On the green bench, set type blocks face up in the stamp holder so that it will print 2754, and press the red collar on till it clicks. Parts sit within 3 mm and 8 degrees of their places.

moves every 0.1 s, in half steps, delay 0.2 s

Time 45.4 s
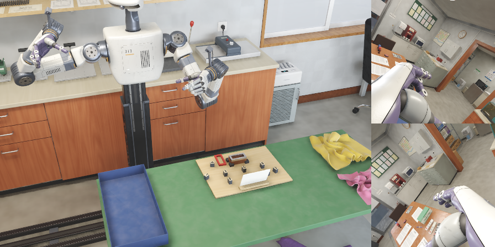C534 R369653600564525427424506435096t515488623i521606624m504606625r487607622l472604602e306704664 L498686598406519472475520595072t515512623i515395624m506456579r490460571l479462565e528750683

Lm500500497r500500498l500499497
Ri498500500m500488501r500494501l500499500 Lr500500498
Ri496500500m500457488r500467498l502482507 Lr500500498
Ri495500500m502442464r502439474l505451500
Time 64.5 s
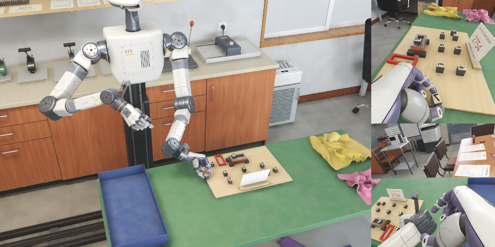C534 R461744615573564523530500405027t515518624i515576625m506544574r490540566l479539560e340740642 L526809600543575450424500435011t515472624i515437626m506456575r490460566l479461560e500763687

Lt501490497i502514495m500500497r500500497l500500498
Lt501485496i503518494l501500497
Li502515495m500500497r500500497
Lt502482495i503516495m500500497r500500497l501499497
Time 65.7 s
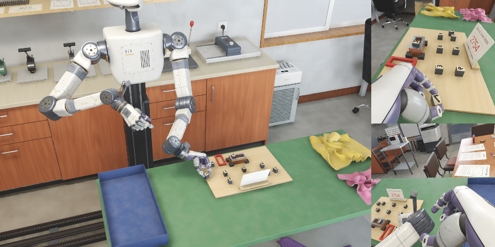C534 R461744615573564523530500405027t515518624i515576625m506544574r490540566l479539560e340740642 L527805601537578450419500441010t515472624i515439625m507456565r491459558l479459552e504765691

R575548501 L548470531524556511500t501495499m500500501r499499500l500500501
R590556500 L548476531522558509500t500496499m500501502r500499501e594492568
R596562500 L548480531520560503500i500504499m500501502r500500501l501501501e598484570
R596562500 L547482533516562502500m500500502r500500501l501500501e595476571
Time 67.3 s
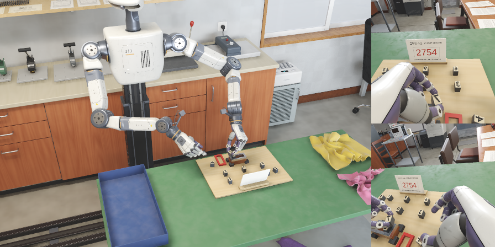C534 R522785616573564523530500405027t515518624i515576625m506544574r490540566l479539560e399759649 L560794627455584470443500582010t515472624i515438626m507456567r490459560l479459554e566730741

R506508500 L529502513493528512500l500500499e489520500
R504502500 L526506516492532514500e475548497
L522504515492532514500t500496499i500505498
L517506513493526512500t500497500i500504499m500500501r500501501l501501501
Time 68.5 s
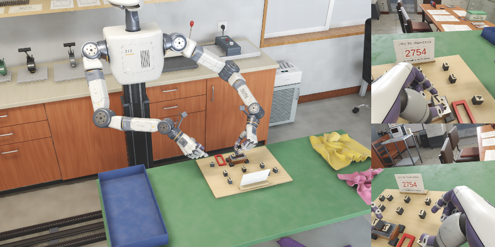C534 R523786616573564523530500405027t515518624i515576625m506544574r490540566l479539560e400759649 L566795632437575481470500595009t515471624i515439626m507456570r490459563l479460557e562737738

L501508498t501493498i501508497m500500497r500500497l501499498
L500510500t501495499i501506498m500500497l500499498
L500512500t501496499i501504499m500499498r500499499
L500512500t500497499i500503499m500500501l500500501
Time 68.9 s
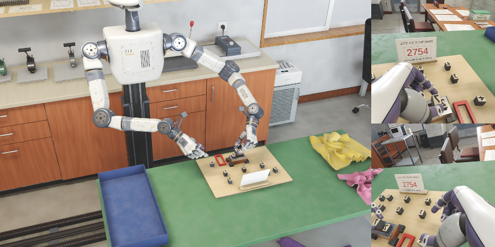C534 R523786616573564523530500405027t515518624i515576625m506544574r490540566l479539560e400759649 L567796631438576479468500595009t515472624i515439625m507456566r490459559l479459554e562738738

L500514500i500503499m499500503r500500502
L500512500t500497500i500502500m499500503r500501503l501501502
L500512500t501494499i501504499m500500502
L500510500t501492498i501508498m501500500r499500500
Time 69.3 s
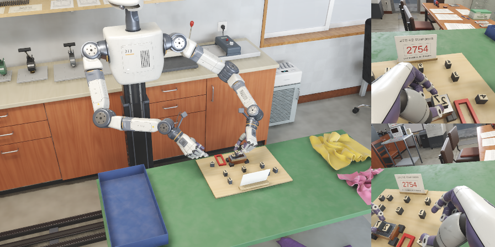C534 R523786616573564523530500405027t515518624i515576625m506544574r490540566l479539560e400759649 L567799631438576479468500595010t515472624i515438626m506456568r490459561l479460555e561739737

L498510499t501494499i501507498m500500499r499499498l500500499
L496510499t500495499i500506499
L496512499t500496499i500504499r500499500
L498514499t500497499m500500501r500500501l500500501
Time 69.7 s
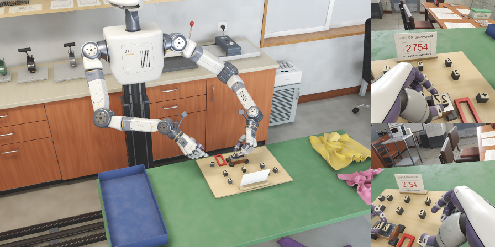C534 R523786616573564523530500405027t515518624i515576625m506544574r490540566l479539560e400759649 L566801631438576479468500595010t515472624i515439626m506456568r490459560l479460554e560740736

Li501503499m500500502r500501502
Lm500500503r500501502l500500502
Lt500498500r500500502
Lt501497500m500500502
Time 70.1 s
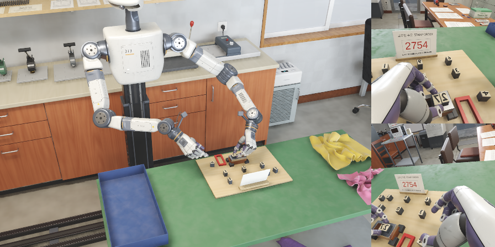C534 R523786616573564523530500405027t515518624i515576625m506544574r490540566l479539560e400759649 L566802631438576479468500595010t515472624i516438626m506456570r490459562l478460556e559741736

Lt501496500i500504499
hold
Lt500499500i500502500m500500499
Lt500501500i501500500
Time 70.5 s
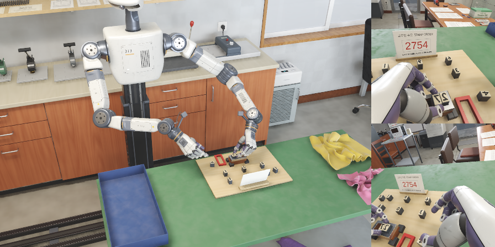C534 R523786616573564523530500405027t515518624i515576625m506544574r490540566l479539560e400759649 L566802631438576479468500595010t515472625i516438626m506456571r490459563l478460557e559741736

Lt500503500i500498500
Lt500505500i500496500
Lt500511499i500486499m500500501r500500501l500500501
Lt500508499i500487499m500500502r500500502
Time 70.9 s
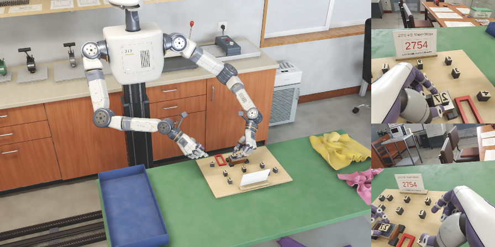C534 R523786616573564523530500405027t515518624i515576625m506544574r490540566l479539560e400759649 L566802631438576479468500595014t515475625i516436626m506456570r490459563l478460557e559741736

Lt500505500l500500501
Li499497500m500500502l501500501
Lm500500502r500501501
hold
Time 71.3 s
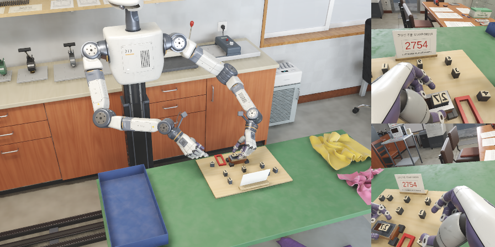C534 R523786616573564523530500405027t515518624i515576625m506544574r490540566l479539560e400759649 L566802631438576479468500595029t515483625i515423625m506456574r490460565l479460558e559741736

Ll500501501
hold
L510488497502498501500
L524468494501496498500
L549452491501492496500
L572446485502488494500
L589448481502484494500
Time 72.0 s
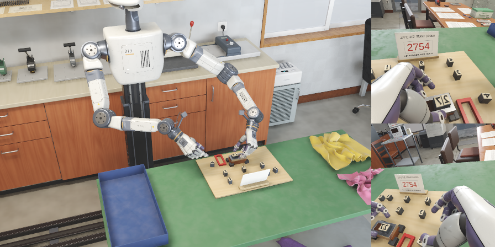C534 R523786616573564523530500405027t515518624i515576625m506544574r490540566l479539560e400759649 L571797630440577478465499594029t515483625i515423625m506456574r490460566l478461559e561739736

L594452478503482493500
L598456478503482493500
L598460478503482493500
L590468479503484493500
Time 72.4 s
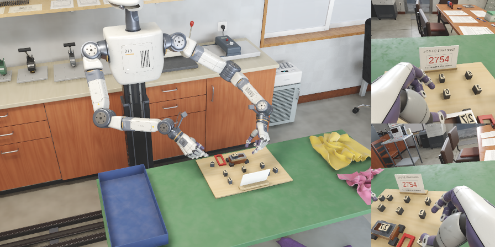C534 R523786616573564523530500405027t515518624i515576625m506544574r490540566l479539560e400759649 L587788626445579473456500590029t515483625i515423625m506456574r490460566l478461559e564734729

L578474481503486493500
L561482485502488494500
L547488490501492496500
L527494496
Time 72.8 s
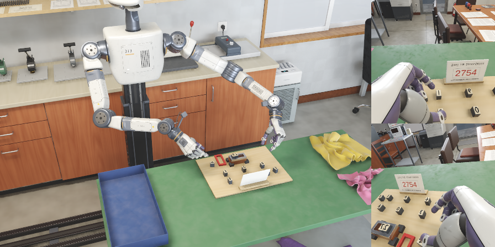C534 R523786616573564523530500405027t515518624i515576625m506544574r490540566l479539560e400759649 L605782622452582470447500585029t515483625i515423625m506456574r490460566l478461559e565730719

L511498498501498498500
hold
hold
hold
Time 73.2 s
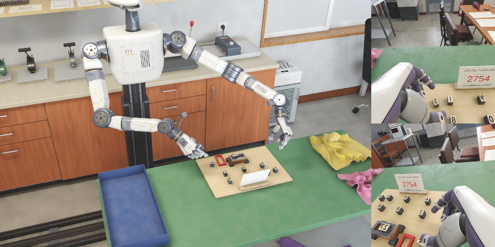C534 R523786616573564523530500405027t515518624i515576625m506544574r490540566l479539560e400759649 L610781621454583469444500583029t515483625i515423625m506456574r490460566l478461559e564729716

R498500499
L498500499 B500501500
R496500500 L496500499 B500502500
R494500500 L494500500 B500503500
R493500497 L492500499e505496508 B500503500
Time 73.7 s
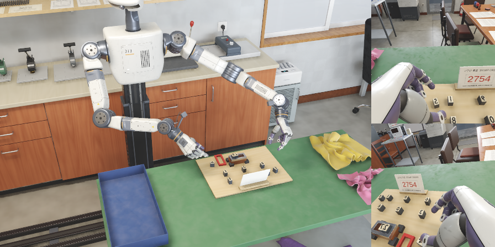C534 R523786616573564523530500405027t515518624i515576625m506544574r490540566l479539560e400759649 L610781621454583469444500583029t515483625i515423625m506456574r490460566l478461559e565729716

R493500497 L492500499 B500504500
R489500496 L491500496 B500505500
R487502495 L487500495 B500506500
R487502495 L487500495 B500507500
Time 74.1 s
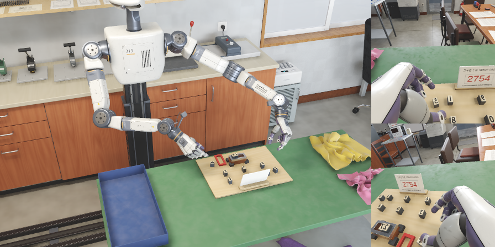C534 R523786616573564523530500405027t515518624i515576625m506544574r490540566l479539560e400759650 L610781621454583469444500583029t515483625i515423625m506456574r490460566l478461559e567729719

R486500497 L485500494 B500508500
R482500495 L482500495 B500508500
R481500495 L481500495 B500509500
R479500494 L479500494 B500510500
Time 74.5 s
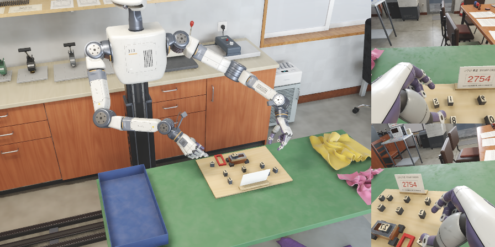C534 R523786616573564523530500405027t515518624i515576625m506544574r490540566l479539560e400760650 L610781621454583469444500583029t515483625i515423625m506456574r490460566l478461559e570730721

R477500493 L478500491 B500511500
R477500493 L479500494 B500511500
R477500493 L477500493 B500511500
R473500492 L473500492 B501512500
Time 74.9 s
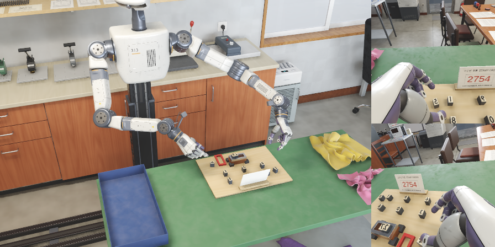C534 R523786616573564523530500405027t515518624i515576625m506544574r490540566l479539560e400760651 L610781621454583469444500583029t515483625i515423625m506456574r490460566l478461559e575730725

R471500491 L471500491 B501513500
R472502489e471496491 L472502489 B499514501
R471500491e469494490 L471500491 B499514501
R471498493e471494491 L471498493 B501514500
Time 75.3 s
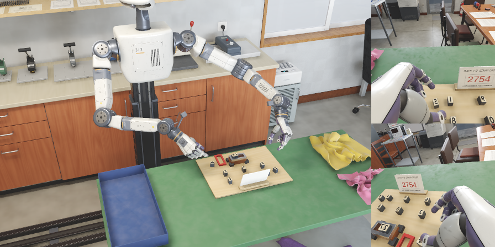C534 R523786615573564523530500405027t515518624i515576625m506544574r490540566l479539560e401760652 L609781621454583469444500583029t515483625i515423625m506456574r490460566l478461559e580730729

R468500490e470496495 L468500490 B501515500
R467502485e468496494 L466502487 B500516500
R466502489e468494494 L466500489 B500516500
R467498492 L467498492 B500516500
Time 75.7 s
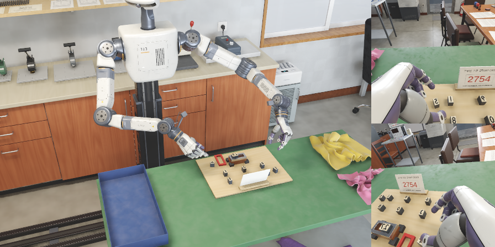C534 R523786615573564523530500405027t515518624i515576625m506544574r490540566l479539560e401759652 L610781621454583469444500583029t515483625i515423625m506456574r490460566l478461559e587730732

R467500492 L465500491 B500516500
R464500488 L464500488 B500517500
R463502486 L464502488 B500517500
R464500488 L464502488e503494499 B500517500
